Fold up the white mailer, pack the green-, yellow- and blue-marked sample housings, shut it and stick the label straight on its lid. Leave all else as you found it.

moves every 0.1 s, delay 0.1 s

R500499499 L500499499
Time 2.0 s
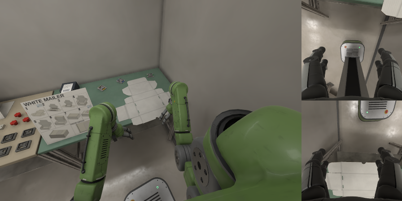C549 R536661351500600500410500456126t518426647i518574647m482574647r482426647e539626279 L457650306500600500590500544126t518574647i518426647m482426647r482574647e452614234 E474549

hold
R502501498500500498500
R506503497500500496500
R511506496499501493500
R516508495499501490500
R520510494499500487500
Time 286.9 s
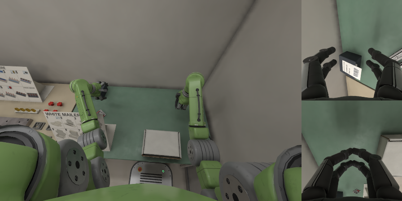C557 R548660343492599507491506401000t518497646i518507646m482506646r482497646e552620266 L405668381510584554487555417081t518548647i518452646m482451646r482548647e435627279 E504556

L446507508
L447508509
L451508510
L469505506
L489501501
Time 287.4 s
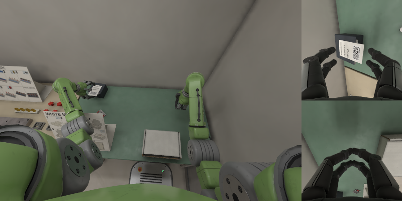C557 R548660343492599506491506401000t518497646i518507646m482506646r482497646e552620265 L381672386510584554487555417081t518548647i518452646m482451646r482548647e420619289 E504556

hold
hold
hold
hold
L501500500
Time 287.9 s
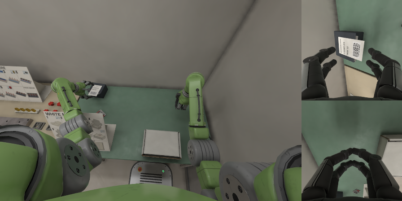C557 R548660343492599506491506401000t518497646i518507646m482506646r482497646e552620266 L380672386509584554487555417081t518548647i518452646m482451646r482548647e420619289 E504556

L502499501
hold
hold
hold
L501499498i500511500m500511500
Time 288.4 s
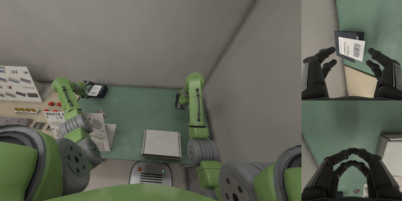C557 R548660343492599506491506401000t518497646i518507646m482506646r482497646e552620265 L381673386509584554487555417081t518548647i518452646m482451646r482548647e421619289 E504556

Li500506502m500506502
Li500511500m500511500
Li500511499m500511499
Li500511499m500511499
Li500510499m500510499
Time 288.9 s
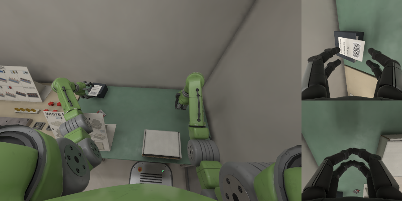C557 R548660343492599506491506401000t518497646i518507646m482506646r482497646e552620265 L381673386509584554487555417066t518549647i518467646m482467646r482548647e421619289 E504556

Li500510498m500510498
Li500510498m500510498
Li500510498m500510498
Li500509498m500509498
Li500508498m500508498
